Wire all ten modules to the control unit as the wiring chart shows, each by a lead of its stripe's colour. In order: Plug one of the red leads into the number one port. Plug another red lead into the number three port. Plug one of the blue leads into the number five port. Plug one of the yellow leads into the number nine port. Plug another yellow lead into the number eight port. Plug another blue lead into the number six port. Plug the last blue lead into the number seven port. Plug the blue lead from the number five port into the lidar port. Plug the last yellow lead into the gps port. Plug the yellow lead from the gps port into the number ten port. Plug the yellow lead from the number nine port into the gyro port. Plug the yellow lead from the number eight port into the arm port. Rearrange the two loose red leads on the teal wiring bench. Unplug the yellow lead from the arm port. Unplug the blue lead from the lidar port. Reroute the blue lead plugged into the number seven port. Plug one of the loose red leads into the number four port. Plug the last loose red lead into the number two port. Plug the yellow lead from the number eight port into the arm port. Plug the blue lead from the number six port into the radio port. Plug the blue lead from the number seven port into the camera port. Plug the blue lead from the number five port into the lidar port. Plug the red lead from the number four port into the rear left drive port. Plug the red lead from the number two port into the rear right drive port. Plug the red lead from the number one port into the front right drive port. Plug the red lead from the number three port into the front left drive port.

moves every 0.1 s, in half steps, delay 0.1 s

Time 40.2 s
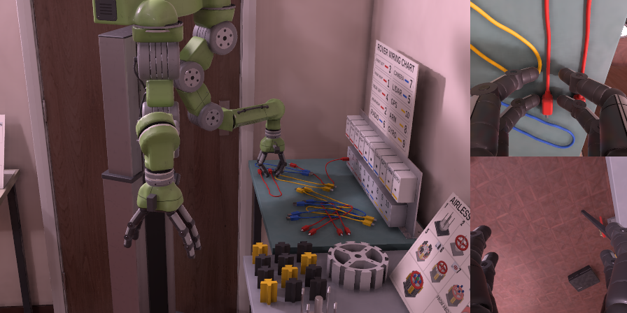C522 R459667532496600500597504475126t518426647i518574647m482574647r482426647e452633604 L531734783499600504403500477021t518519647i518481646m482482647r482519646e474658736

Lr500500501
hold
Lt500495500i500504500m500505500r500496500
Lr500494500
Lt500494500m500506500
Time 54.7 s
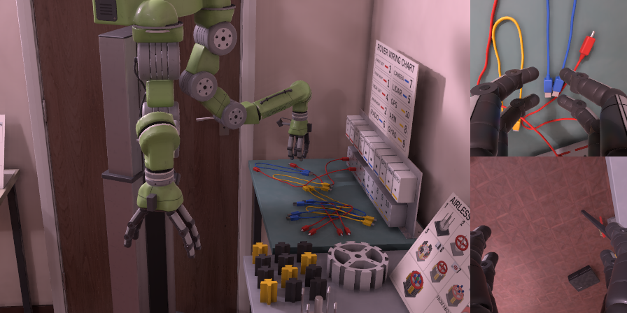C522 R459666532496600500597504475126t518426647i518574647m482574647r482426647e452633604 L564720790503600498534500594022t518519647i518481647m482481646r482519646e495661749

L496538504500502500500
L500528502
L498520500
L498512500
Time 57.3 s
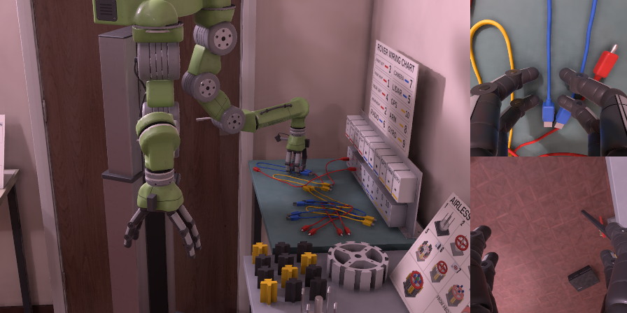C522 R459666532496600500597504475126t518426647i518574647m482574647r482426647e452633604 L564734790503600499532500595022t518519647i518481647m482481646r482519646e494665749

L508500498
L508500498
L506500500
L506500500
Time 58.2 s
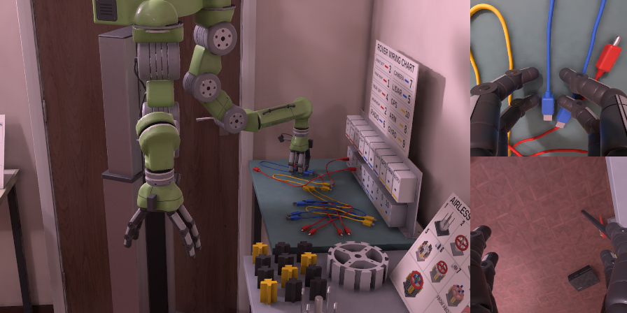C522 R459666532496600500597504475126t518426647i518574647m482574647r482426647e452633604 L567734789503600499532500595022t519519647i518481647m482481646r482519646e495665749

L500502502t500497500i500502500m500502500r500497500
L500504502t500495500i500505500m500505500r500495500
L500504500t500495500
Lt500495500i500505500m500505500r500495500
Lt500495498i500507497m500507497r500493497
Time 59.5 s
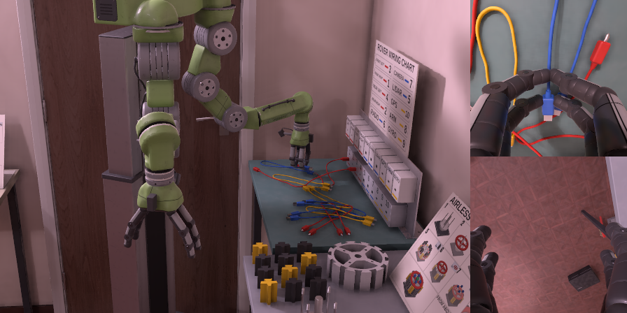C522 R459666532496600500597504475126t518426647i518574647m482574647r482426647e452633604 L567728789503600499532500595000t519506643i518496642m482487645r482513645e495663749

Lt500488494i500517492m500527487r500473487
Lt500489495i500515493m500525488r500474488
Lt500491495i500513493m500523489r500477489
Lt500506503i500492504m500501501r500499501
L498498500
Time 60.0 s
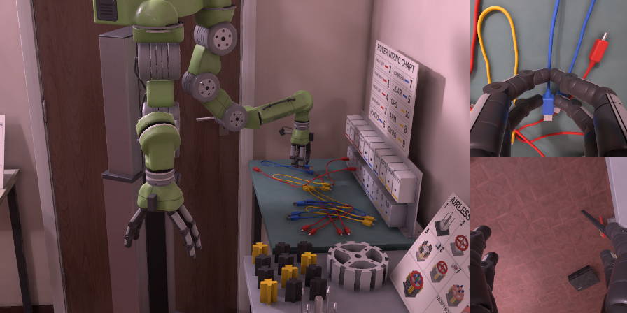C522 R459666532496600500597504475126t518426647i518574647m482574647r482426647e452633604 L567728789503600499532500595000t519507644i518496643m482487646r482513646e496663749

L500492494500498500500t500505502m500502501
L504484488r500497500
L508474476m500504499r500496499
L515464464500496498500r500495499
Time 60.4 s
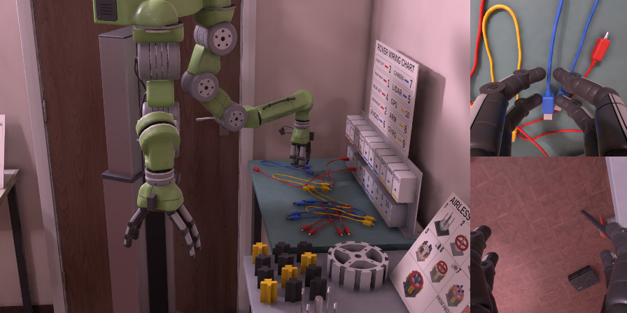C522 R459666532496600500597504475126t518426647i518574647m482574647r482426647e452633604 L568725787503600499531500595008t519512647i518488647m482485648r482515648e495662749

L523462448498490500500m500505498r500495498
L531466435498482500500r500494498
L539478427498476500500m500506498
L543490423500470500500r500494497
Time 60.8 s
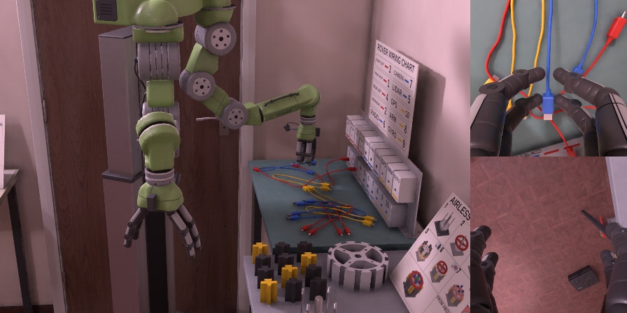C522 R459666532496600500597504475126t518426647i518574647m482574647r482426647e452633604 L573718775503600499522500598008t519512647i518488647m482486648r482514648e497659747

L547498421500468500500
L549502421498466500500m500507497r500493497
L549504425498466500500
L551506433498468498500m500508497r500493497
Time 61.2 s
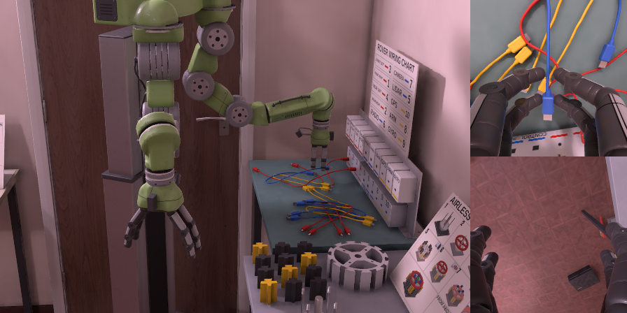C522 R459666532496600500597504475126t518426647i518574647m482574647r482426647e452633604 L581718760503600501501499600008t519512647i518488647m482486648r482514647e503657745

L551512449498476498500r500492497
L549516469498484498500m500508497
L544516487
L536516499m500509497r500491497
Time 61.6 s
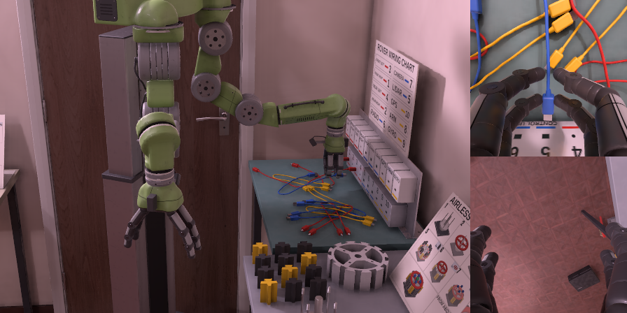C522 R459667532496600500597504475126t518426647i518574647m482574647r482426647e452633604 L593721749503600501482500598008t519512647i518488647m482486647r482514647e515654743

L528514503
L522510504m500510496
L516506504r500490497
L512506504500498500500
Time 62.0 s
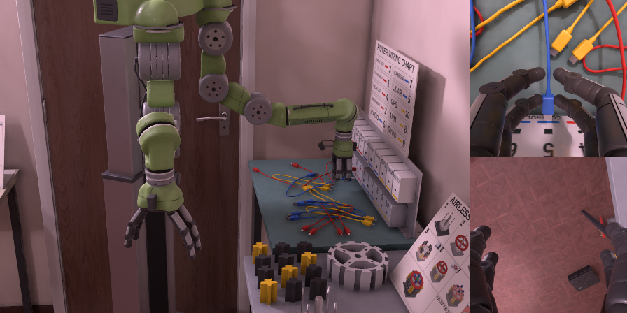C522 R459666532496600500597504475126t518426647i518574647m482574647r482426647e452633604 L598723749503600500482500598008t519512647i518488647m482486647r482514647e519654743

L508504504m500510496
L504502502m500511496r500489496
hold
hold
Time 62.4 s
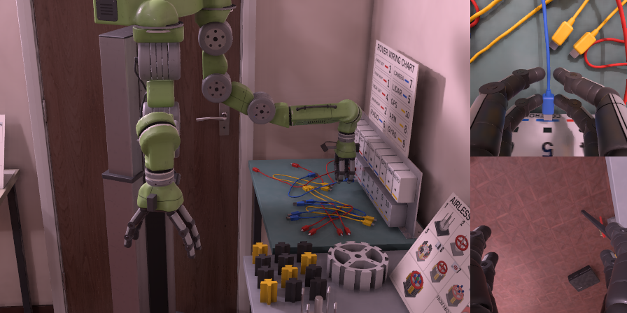C522 R459667532496600500597504475126t518426647i518574647m482574647r482426647e452633604 L600725749502600500481500598008t519512647i518488647m482486647r482514647e522653743

Lr500488496
Lm500512495
Lr500488495
hold
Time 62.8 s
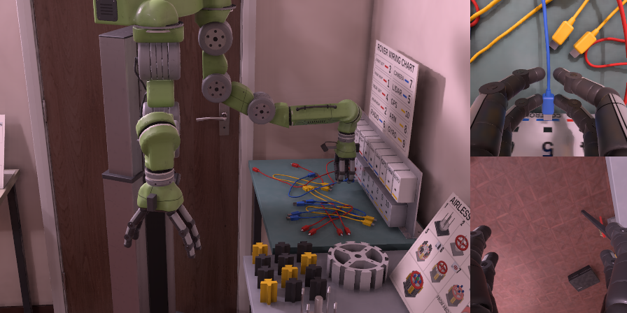C522 R459666532496600500597504475126t518426647i518574647m482574647r482426647e452633604 L600725749503600500481500598008t519512647i518488647m482486647r482514647e521653743

Lm500513495r500487495
hold
Lr500487495
L500500502
L504500502m500514495r500487494
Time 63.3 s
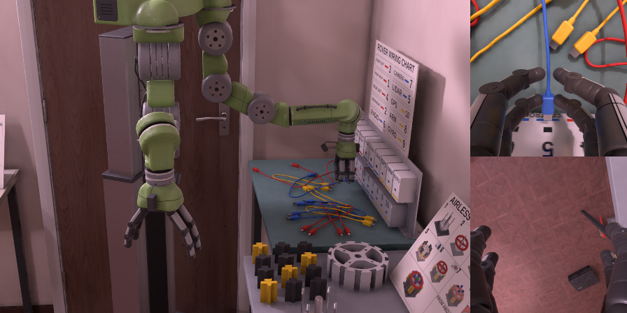C522 R459666532496600500597504475126t518426647i518574647m482574647r482426647e452633604 L600725749503600500481500598008t519512647i518488647m482486647r482513647e522653743

L508500504r500486494
L510500504
L514500502500500502500m500515494
L516498502
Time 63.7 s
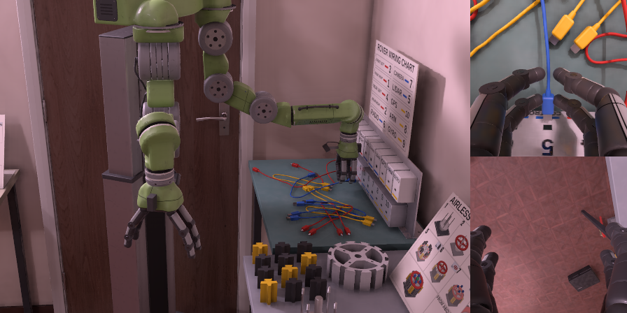C522 R459666532496600500597504475126t518426647i518574647m482574647r482426647e452633604 L603725749502600500481500598008t519512647i518488647m482486647r482513647e525652743

L512500504r500486494
L508500504m500516494
L506498504r500485494
L504498502m500516493
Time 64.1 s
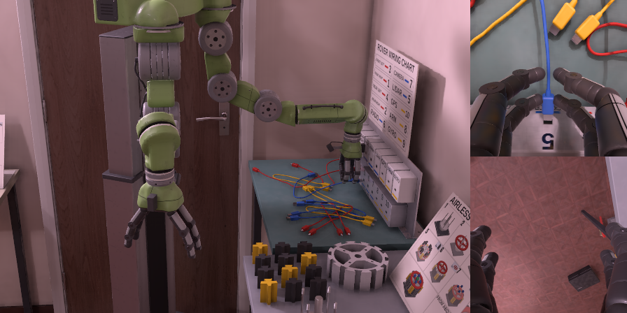C522 R459666532496600500597504475126t518426647i518574647m482574647r482426647e452633604 L605725750502600500481500598008t519512647i518488647m482486647r482513647e527651743

L504500502
L504500502m500517493
L506500502
L506498502m500517493r500484493
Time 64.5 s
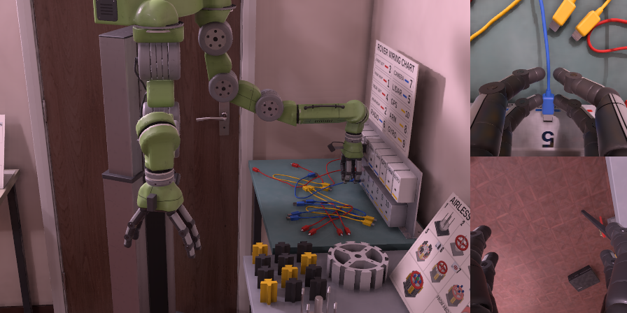C522 R459666532496600500597504475126t518426647i518574647m482574647r482426647e452633604 L606725750502600501482500598008t519512647i518488647m482487647r482513647e528651743

L506498502
L506498502
L508498502m500517492
L508498502m500518492r500483493
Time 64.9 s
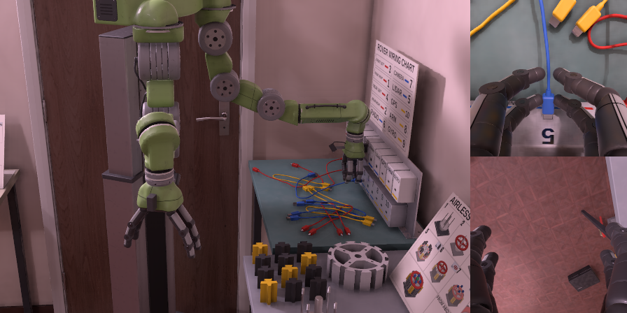C522 R459666532496600500597504475126t518426647i518574647m482574647r482426647e452633604 L608725750502600501482500598008t519512647i518488647m482487647r482513647e530650743

L508498502
L508498502
L510498504
L512498504m500518492
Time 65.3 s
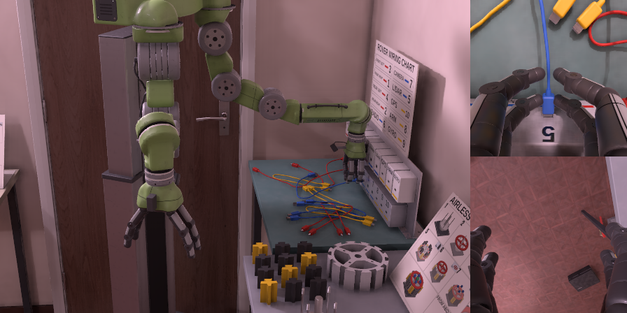C522 R459667532496600500597504475126t518426647i518574647m482574647r482426647e452633604 L609725750501600501482500598008t519512647i518488647m482487647r482513647e531649743

L514498504r500482492
L516498504m500519492
L512500504m500518492
L508498502
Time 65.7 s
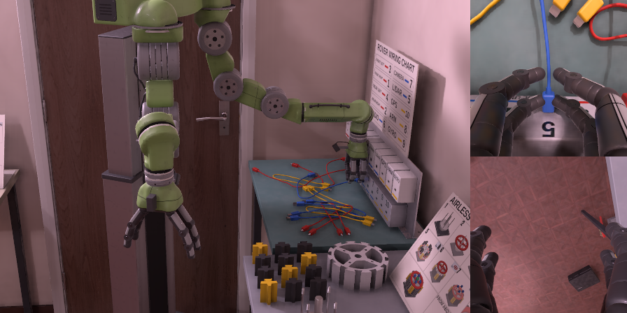C522 R460667532496600500597504475126t518426647i518574647m482574647r482426647e452633604 L611725750501600501482500598008t519512647i518488647m482490646r482510646e533649744

Lm500515493
hold
Lm500514494r500486494
hold
L504498502m500513494
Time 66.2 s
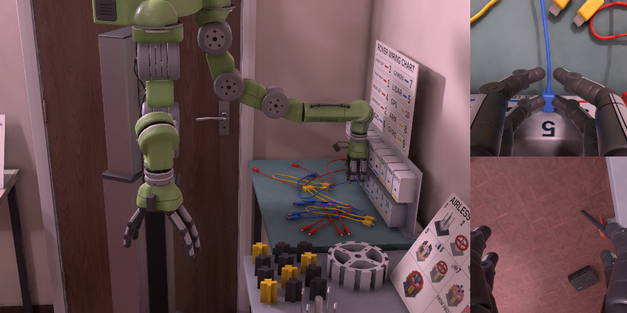C522 R459666532496600500597504475126t518426647i518574647m482574647r482426647e452633604 L611725750501600501482500598008t519512647i518488647m482490646r482511646e534648744

L500498502
L498498502m500512495r500487495
L496498502
L494496502
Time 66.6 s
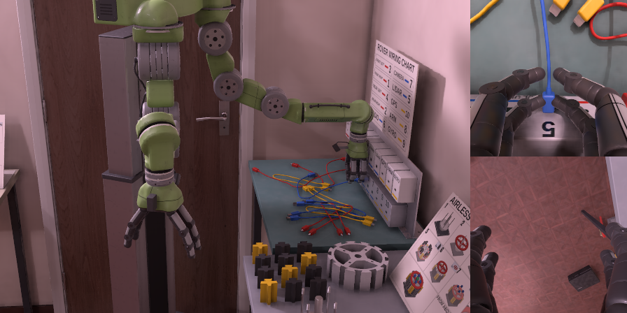C522 R459666532496600500597504475126t518426647i518574647m482574647r482426647e452633604 L610725750502600501481500598008t519512647i518488647m482490646r482511646e533649743

Lm500511495r500487495
L496498502
Lm500511496r500488495
Lm500510496
Lt500505500i500495500m500505497r500494496
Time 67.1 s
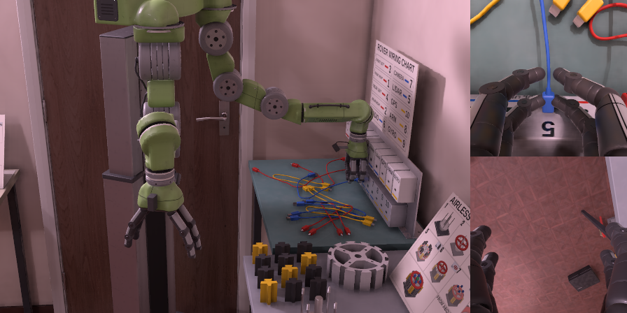C522 R459666532496600500597504475126t518426647i518574647m482574647r482426647e452633604 L610725750502600500481500598008t519512647i518488647m482490646r482510646e532649744

Lt500507500i500493500m500502497r500498496
Lm500500497r500499497
Lm500499498r500500498
Lm500498499r500501499
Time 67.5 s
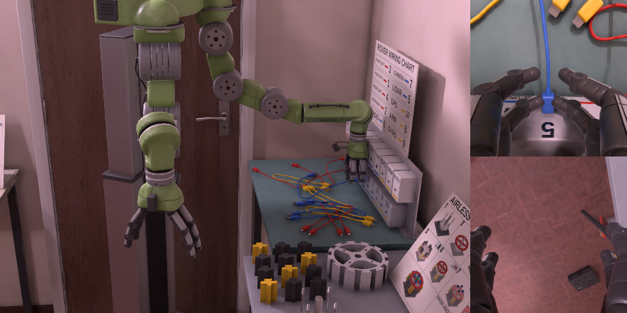C522 R460666532496600500597504475126t518426647i518574647m482574647r482426647e452633604 L610725750502600501481500598021t519519647i518482647m482488644r482512644e532649744

Lm500497500r500503500
Lm500497501r500504501
Lm500495502r500505502
Lm500496502r500505502
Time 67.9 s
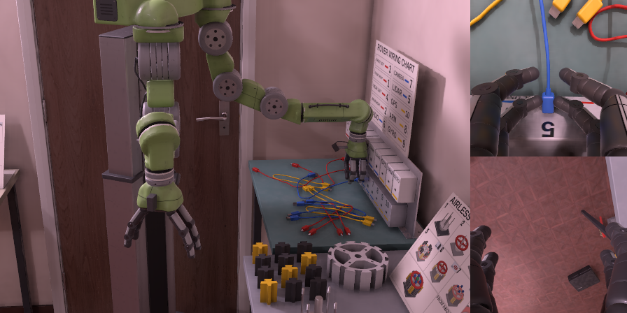C522 R459666532496600500597504475126t518426647i518574647m482574647r482426647e452633604 L610725750502600501481500598022t519519647i518481647m482484645r482515645e532649744

L498496500
L496492500r500502501
L492488502
L484478502
